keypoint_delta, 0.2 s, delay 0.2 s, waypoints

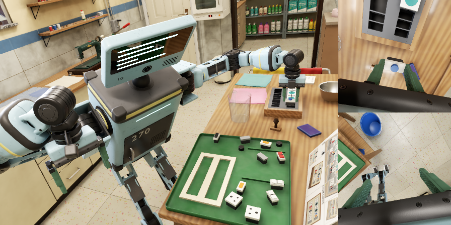R -289 420 495, 0 100 0, -78 0 -62, 110. L 503 630 1118, 0 100 0, 92 0 -40, 44. Base. Camera 757, -8 48 88, 99 16 0

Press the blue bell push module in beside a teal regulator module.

R499500499501500501501500501 L539520580494500506510500494 B500500500
